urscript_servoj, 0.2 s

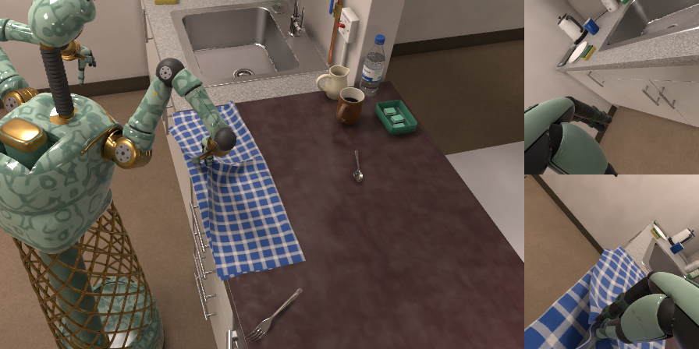R joints 145 5 -81 123 -122 92 20, 227 -320 66, 2 4 -100, 66 75 4, 0, tips 13 36 105, 18 44 106, 3 42 105. L joints 155 56 59 138 94 86 -87, 329 192 105, 0 0 -100, -94 -34 0, 81, tips 13 10 103, 18 -89 104, 3 -89 105. Torso joints 683. Camera -709 -927 1173, 63 30 -72, 48 -88 5
servoj([2.5339, 0.0795, -1.4110, 2.1407, -2.1309, 1.6029, 0.3559]) # right
rq_move(255) # right
set_thumb([0.013, 0.036, 0.105]) # right
set_index([0.018, 0.044, 0.106]) # right
set_middle([0.003, 0.042, 0.105]) # right
servoj([2.7021, 0.9815, 1.0305, 2.4115, 1.6346, 1.4973, -1.5129]) # left
rq_move(0) # left
set_thumb([0.013, 0.010, 0.103]) # left
set_index([0.018, -0.089, 0.104]) # left
set_middle([0.003, -0.089, 0.105]) # left
set_torso([0.683])

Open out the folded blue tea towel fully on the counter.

servoj([2.5344, 0.0799, -1.4111, 2.1416, -2.1305, 1.6026, 0.3552]) # right
set_thumb([0.018, 0.076, 0.081]) # right
set_index([0.015, 0.016, 0.090]) # right
set_middle([0.004, 0.028, 0.097]) # right
